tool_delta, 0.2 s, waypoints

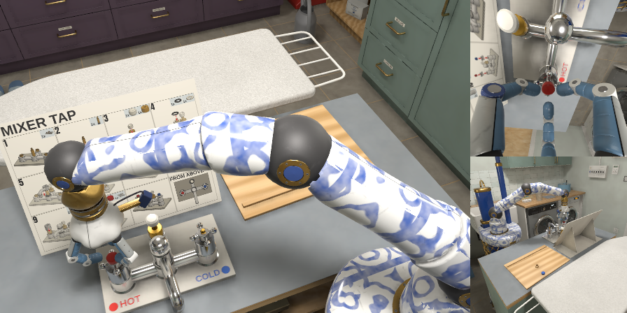R -251 726 427, 0 100 0, -3 0 -100, 29, tips 0 -22 132, 19 11 132, -20 11 132. Base. Camera 853, -2 73 68, 100 3 0

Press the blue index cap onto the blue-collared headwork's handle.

R500500496500500500500t500500500i500500500m501501500
